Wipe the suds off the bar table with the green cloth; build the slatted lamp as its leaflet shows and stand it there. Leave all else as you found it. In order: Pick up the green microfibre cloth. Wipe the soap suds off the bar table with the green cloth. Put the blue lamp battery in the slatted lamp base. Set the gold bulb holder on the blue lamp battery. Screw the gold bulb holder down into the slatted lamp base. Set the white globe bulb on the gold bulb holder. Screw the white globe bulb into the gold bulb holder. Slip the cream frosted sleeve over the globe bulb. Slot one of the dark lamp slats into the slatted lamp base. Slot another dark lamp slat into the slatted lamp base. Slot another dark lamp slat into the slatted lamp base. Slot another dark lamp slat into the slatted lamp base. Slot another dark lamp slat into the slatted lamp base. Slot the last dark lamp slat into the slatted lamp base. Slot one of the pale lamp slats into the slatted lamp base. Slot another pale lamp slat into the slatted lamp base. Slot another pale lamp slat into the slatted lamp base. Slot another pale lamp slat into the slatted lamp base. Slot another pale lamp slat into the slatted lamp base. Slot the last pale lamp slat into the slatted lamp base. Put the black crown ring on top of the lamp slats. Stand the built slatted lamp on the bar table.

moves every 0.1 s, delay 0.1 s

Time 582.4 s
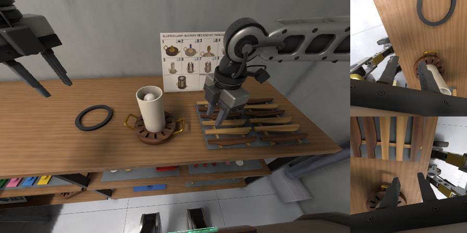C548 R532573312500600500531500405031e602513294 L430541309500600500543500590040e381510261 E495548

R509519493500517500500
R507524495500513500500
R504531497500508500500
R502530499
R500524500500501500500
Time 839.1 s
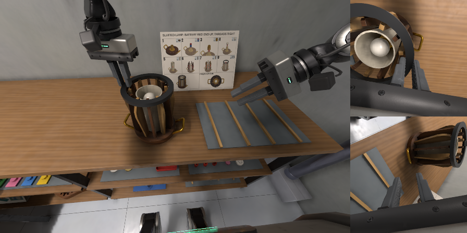C548 R544556318430571509430429509031e627527258 L461552330500600500401500514014e408491280 E495548

L500502500
L500502500
L500503500
hold
L500502500
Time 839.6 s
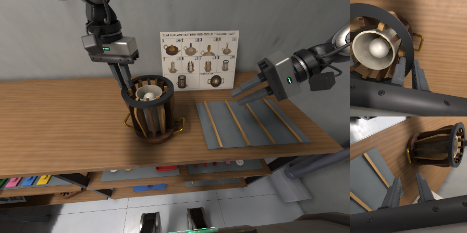C548 R544556318430571509430429509031e627527258 L461553330500600500401500514014e408492281 E495548

L500503500
L500503500
L500504501
L500500500
hold
L500500500
hold
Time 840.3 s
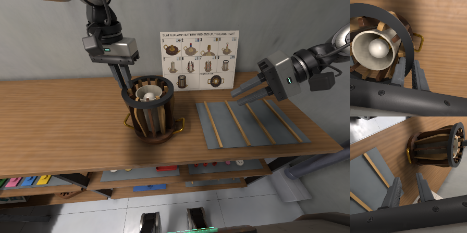C548 R544556318430571509430429509031e627527258 L461554330500600500401500514014e408492281 E495548

hold
hold
L500501500
L500504500
L500505500
L500507500
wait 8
L500508500
hold
hold
L499502500
L499503499499500500515
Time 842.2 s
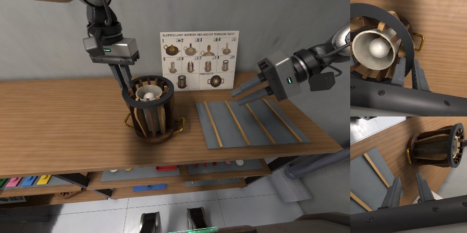C548 R544556318430571509430429509031e627527258 L461554330501600501401500514014e408492281 E495548

L499504500499500500505
hold
hold
L500499500
L500497500
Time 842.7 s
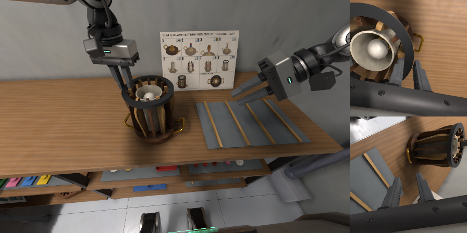C548 R544556318430571509430429509031e627527258 L460555330500600500401500514019e408492281 E495548

L500494500
L500490500
L500487499
L500486499
L500487500
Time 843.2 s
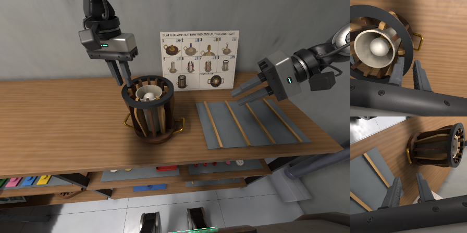C548 R544556318430571509430429509031e627527258 L460551330500600500401500514019e408491280 E495548

L500492500
hold
hold
hold
R496503500 L492500502500500497506
R492508501500500500504 L483498503499500494517
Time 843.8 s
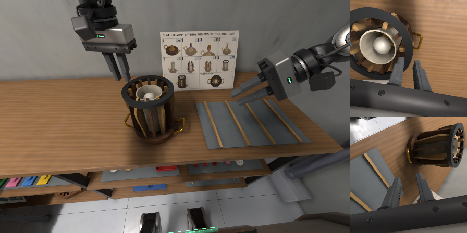C548 R544556318430571509430429509031e627527258 L460547330501600500401501514021e407491279 E495548

R487513502500500501500 L473497504498499490500
R485516503 L467498505498498487500
R484517503 L467506505498499484500
R483517503 L471515504498500483500
R483518503500500501500 L473519504498500483500
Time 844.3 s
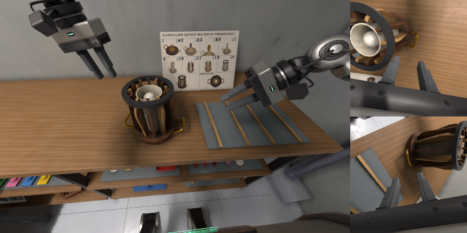C548 R537564320429570509431429509035e625528264 L445548332524597497404524512036e392501272 E495548

R484518503500500501503 L475519504498500483500
R484517503501500501500 L480523503497500483500
R484517503501500501497 L487529502497500483500e488523494
R483518503500500501500 L495533501498500483500
R483518503500500501500 L499535499498500484500
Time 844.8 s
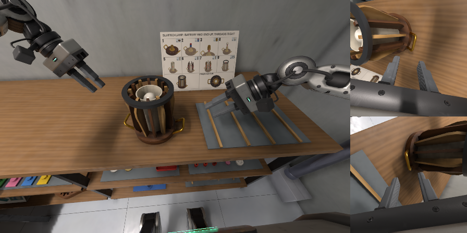C548 R528572321428569509432427508034e623530270 L435560334551586493415552511036e385513269 E495548

R483517503 L500537499498499484500
R484517503500500501500 L502537500498499484500
R484517503 L511535499499500489500
R485517502500500501500 L520532497
R488513502 L521525496500500499500
